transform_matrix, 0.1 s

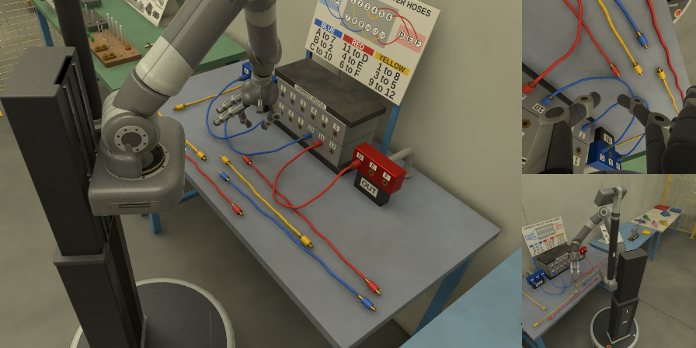R 383 348 173, -2 14 -99, -99 15 4, 29, tips 0 -27 176, 30 125 157, 0 25 178, -30 123 158. Base. Camera 228 -830 1026, 11 73 -67, 99 -11 5
matrix: -0.158 -0.987 -0.018 0.383 -0.978 0.154 0.142 0.348 -0.137 0.040 -0.990 0.173; gripper: 0.029; thumb: 0.000 -0.027 0.176; index: 0.030 0.125 0.157; middle: 0.000 0.025 0.178; ring: -0.030 0.123 0.158
base: 0.000 0.000 0.000

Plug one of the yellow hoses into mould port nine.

matrix: -0.001 -1.000 -0.023 0.356 -0.992 -0.002 0.127 0.345 -0.127 0.023 -0.992 0.161; index: 0.030 0.124 0.157; ring: -0.030 0.125 0.157
